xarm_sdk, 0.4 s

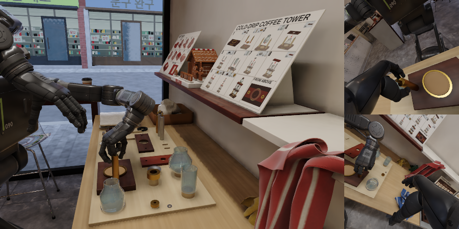R 361 -242 1095, 0 1 -100, 99 17 0, 96, tips 15 -12 123, 21 106 124, 4 106 125, -13 107 122, -28 104 102. L 434 -15 901, 0 0 -100, 87 50 0, 29, tips 20 -24 124, 23 -69 125, 5 -68 125, -10 -41 60, -21 -39 54. Base. Camera 642 -770 1281, 0 96 -27, 100 1 2
right.set_servo_cartesian([360.6, -242.5, 1094.9, 179.8, -0.3, 99.8])
right.set_gripper_position(850)
right.move_thumb(15.0, -12.0, 123.1)
right.move_index(21.1, 105.7, 124.2)
right.move_middle(4.0, 106.2, 125.3)
right.move_ring(-12.5, 106.7, 121.6)
right.move_little(-28.1, 104.4, 102.2)
left.set_servo_cartesian([434.3, -15.0, 901.2, -180.0, 0.0, 120.0])
left.set_gripper_position(260)
left.move_thumb(20.5, -24.1, 123.9)
left.move_index(23.4, -68.7, 125.0)
left.move_middle(5.1, -68.3, 124.7)
left.move_ring(-10.0, -40.8, 59.7)
left.move_little(-21.4, -39.5, 54.2)
base.move(0.0, 0.0, 0.0)

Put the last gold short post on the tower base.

right.set_servo_cartesian([360.5, -242.4, 1095.0, 179.7, -0.2, 99.8])
right.move_thumb(14.9, -11.9, 123.1)
left.set_servo_cartesian([434.3, -15.9, 922.0, -180.0, 0.0, 120.0])
left.set_gripper_position(261)
left.move_thumb(16.0, -24.5, 124.0)
left.move_middle(5.4, -68.8, 124.7)
left.move_ring(-10.0, -39.9, 65.2)
left.move_little(-20.9, -39.1, 57.7)
base.move(0.1, -0.2, 0.0)
